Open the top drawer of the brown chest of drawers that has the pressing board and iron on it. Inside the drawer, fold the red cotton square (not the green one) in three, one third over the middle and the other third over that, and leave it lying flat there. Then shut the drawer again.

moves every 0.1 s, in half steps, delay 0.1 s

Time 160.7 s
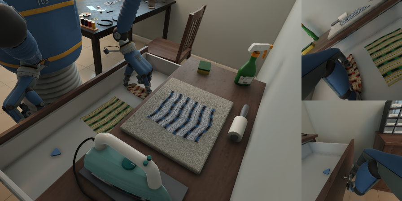C541 R383675396542585467440499420007t524545698i531583698m511572601r481569590e403555378 L492678478498600501415498552099t526509698i526340699m511430619r482436607e492508513

L492498506i500498500
Li500500501
Lt500501500
hold
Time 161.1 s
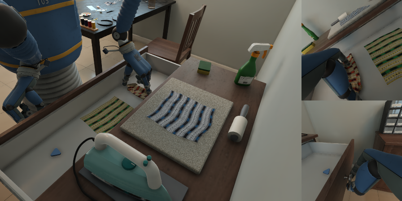C541 R383675396542585467440499420007t524545698i531583698m511572601r481569590e403555378 L491678479498600501415498552104t526513697i526336698m511430619r482436607e493508513

hold
hold
L498496501
L498492501
L498476501
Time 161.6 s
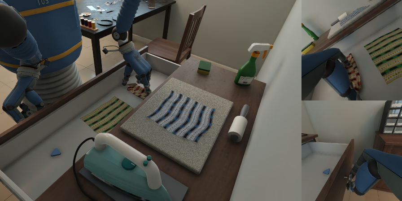C541 R383675396542585467440499420007t524545698i531583698m511572601r481569590e403555378 L491678479498600501415498552104t526514698i526337698m511430619r482436607e493508513

L501456502
L509438509
L519430522
L540436550499502498500
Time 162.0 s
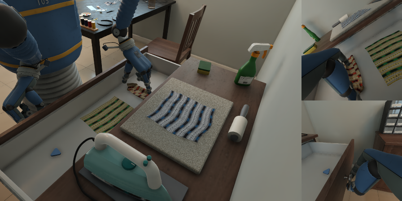C541 R383675396542585467440499420007t524545698i531583698m511572601r481569590e403555378 L492672479498600501415498552104t526514698i526337698m511430619r482436607e492504514

L558448575
L569460596499504498500
L572468603499504498500
L562474590499504498500
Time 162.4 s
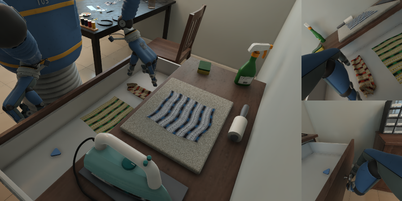C541 R383675396542585467440499420007t524545698i531583698m511572601r481569590e403555378 L500665489499600501415499553104t526514698i526337698m511430619r482436607e494494524

L549480570
L529486544499502498500
hold
L504494509
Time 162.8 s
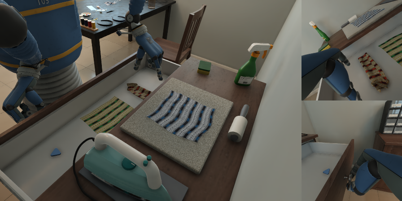C541 R383675396542585467440499420007t524545698i531583698m511572601r481569590e403555378 L507662500500600499417500555104t526514698i526337698m511430619r482436607e498491539

hold
hold
hold
hold
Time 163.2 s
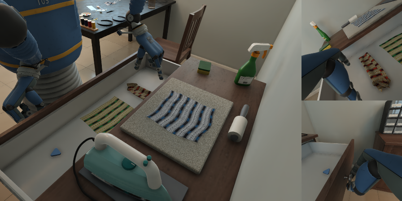C541 R383675396542585467440499420007t524545698i531583698m511572601r481569590e403555378 L508662500500600500416500555104t526514698i526337698m511430619r482436607e498491540

L497496499
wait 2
L498498495t500492500i500513501
L494500487500504500500t500488500i500517501
L491504471501508502500t500488500i500515501
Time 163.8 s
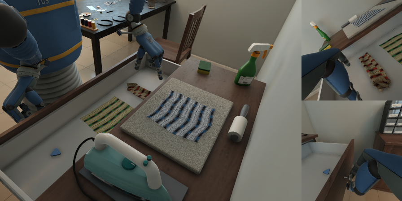C541 R383675396542585467440499420007t524545698i531583698m511572601r481569590e403555378 L508662500500600500416500555095t527509698i526345699m511430619r482436607e498491539

L490510458501512502500t500489500i500513500
L491512449501514502500t500487500i500513500e497516469
L489512450501514502500t500487500i500512500e497516469
L490510452500514500500t500489500i500512500e496516471
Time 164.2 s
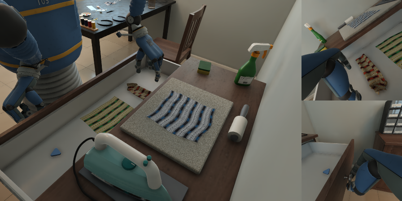C541 R383675396542585467440499420007t524545698i531583698m511572601r481569590e403555378 L507664494499600501420499560070t527493698i526363700m511430619r482436607e497492536

L489510455500512500500t500489500i500512500e496516471
L489510457500512500500t500490500i500511500
L491510456500512500500t500490500i500505500
L491508456500512500500t500491500i500503500
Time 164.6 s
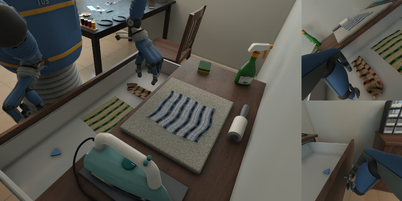C541 R383675396542585467440499420007t524545698i531583698m511572601r481569590e403555378 L505666487499600501424498565050t527479698i526377700m511430619r482436607e496493531

L491508456500512500500t500499500i500504500m500500499r500500499
L491508460500512500500t500499500i500501500m499500500r500499500
L492510467500510500500t500499500i500502500r500499500
L492512473500508500500t500491499i501507499m500500497r500500497
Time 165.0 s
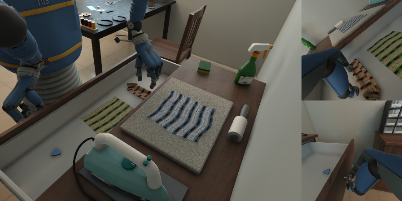C541 R383675396542585467440499420007t524545698i531583698m511572601r481569590e403555378 L504668481498600502428497570044t527475698i527380700m511430619r482435606e495495527

L495512478t500497500i500499500m500500501r500501500
L494514483498504501500
L497514488r500500502
L497514493
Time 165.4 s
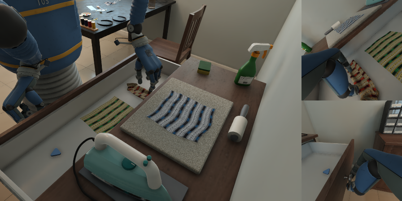C541 R383675396542585467440499420007t524545698i531583698m511572601r481569590e403555378 L504670477498600502430497572040t526471698i527379700m510430620r482436606e495497524

L498516496
L497516499
L498516501
L498516501
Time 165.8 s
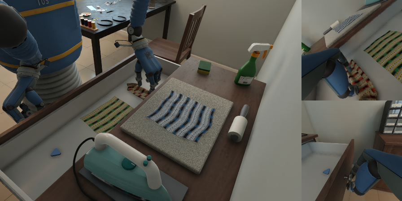C541 R383675396542585467440499420007t524545698i531583698m511572601r481569590e403555378 L504673476498600502431497572041t527471698i527379700m510430620r482435607e496500524

L498516501
L498516501500502500500
L498516501
L498514501
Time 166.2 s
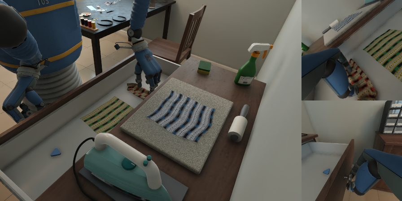C541 R383675396542585467440499420007t524545698i531583698m511572601r481569590e403555378 L503676476498600502431497572041t527471698i527379700m510430620r482435607e496503523

L499510503t500503500i500497500
L495506504500498500500
L494502505499496498500
L492500506t500504500i499495500
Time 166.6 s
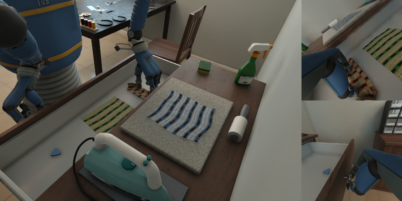C541 R383675396542585467440499420007t524545698i531583698m511572601r481569590e403555378 L503677476498600502431497572044t527474698i527377700m510430620r482435607e497505523

L490500507500496500500t500502500i499496500
L491500509500496500500t500505500i499492500
L491500509t500502500i499496500
L491500509500496500500t500506500i500491500
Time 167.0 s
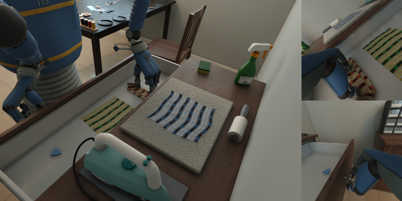C541 R383675396542585467440499420007t524545698i531583698m511572601r481569590e403555378 L502678477498600501430498571050t526477698i526372700m510430620r482435607e497505523

L492500506502496499500t500503500i500495500
L492500506t500507500i500490500
L492500506503496501500t500505500i500494500
L490498507t500510500i500490500
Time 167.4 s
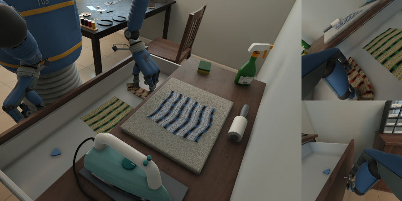C541 R383675396542585467440499420007t524545698i531583698m511572601r481569590e403555378 L501678478499600501428499570059t526482698i526364700m510430620r482435607e497506522

L490498507501496502500t500509500
L490498507t500511499i500491499
L490498507t500509499i500492499
L490498507500498500500t500504500i500493500
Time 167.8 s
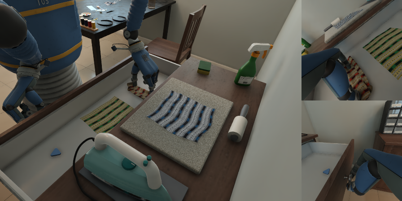C541 R383675396542585467440499420007t524545698i531583698m511572601r481569590e403555378 L500678479498600501427498568074t526493698i526355699m510430620r482435607e496506522

L490498507t500502501i500494500
L492498506500498500500
L492498506500498500500t500504500i501495500
L492498506500498500500t500503500i501497500
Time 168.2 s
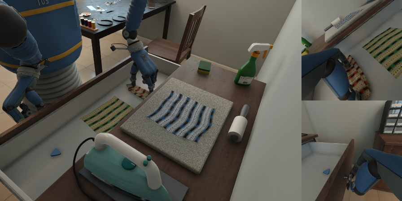C541 R383675396542585467440499420007t524545698i531583698m511572601r481569590e403555378 L499678479498600501427498568081t526496698i526349699m510430620r482435607e496506522

L490498507t500505500i500498500
L490498507500498500500
L490498507t500506500i500497500
L490498507500498500500
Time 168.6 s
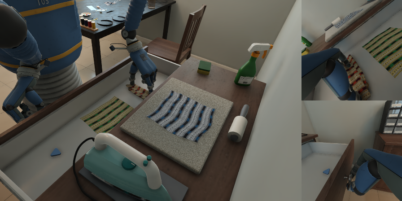C541 R383675396542585467440499420007t524545698i531583698m511572601r481569590e403555378 L498678480498600501426498567087t526501698i526346699m510430620r482435607e496506521

L490498507500498500500t500505500i500496501
L490498507t500504500
L492498506500498500500t500504500i500496500
Rt504529492 L492498506t500503500i500497499
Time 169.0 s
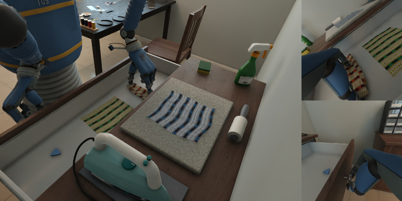C541 R383675396542585467440499420007t524545698i531583698m511572601r481569590e403555378 L496678481499600501425498566097t526508698i526340700m510430620r482435607e496507521

L492498506500498500500t500505499i500495498
L490498507
L490498507t500504499
L490498507500498500500t500503499
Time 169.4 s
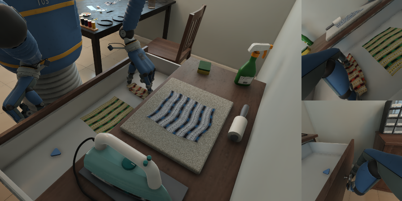C541 R383675396542585467440499420007t525545698i531583698m511572601r481569590e403555378 L496678482499600501425499566104t526513697i526335698m510430620r482435607e496507521

L490498507
hold
L495496504t501501500
hold
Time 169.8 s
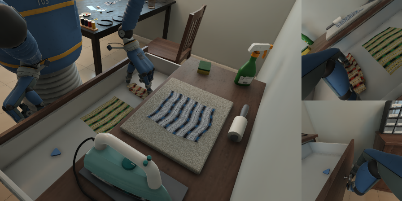C541 R383675396542585467440499420007t525545698i531583698m511572601r481569590e403555378 L494678483499600501424498565107t526515697i526335698m510430620r482435607e496508521

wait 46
Ri505472487
hold
hold
hold
hold
hold
hold
hold
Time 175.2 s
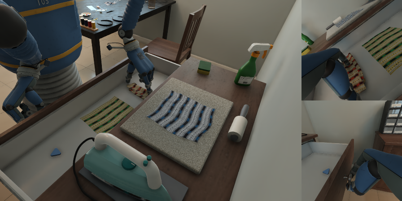C541 R383675397542585467440499420007t526545698i533583698m511572601r481569590e403555378 L494678483499600501424498565107t527516697i526335698m510430620r482435607e496507521

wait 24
Rt504529492
hold
hold
hold
hold
L500478500
L501458502
L507438506
L514428516500496500500
L529432540500492500500
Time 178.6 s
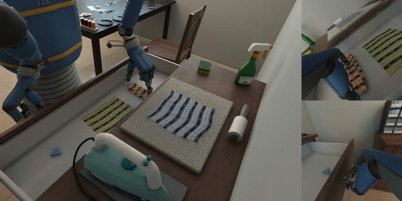C541 R383675397541585467440499420007t526545698i533583698m511572601r481569590e403555378 L495674483499600501424499565107t527516697i526335698m510430620r482435607e496503522

L544438564499488498500
L555446583499484498500e514450586
L560452589499482498500
L551460580499484498500
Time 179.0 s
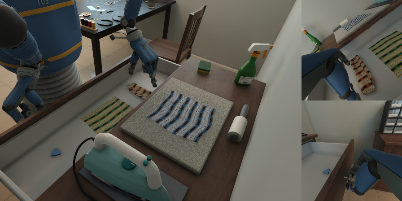C541 R383675397542585467440499420007t526545698i533583698m511572601r481569590e403555378 L500664490500600500421500561107t527516697i526335698m510430620r482435607e496493530

L541470563500488500500
L524480540
hold
hold
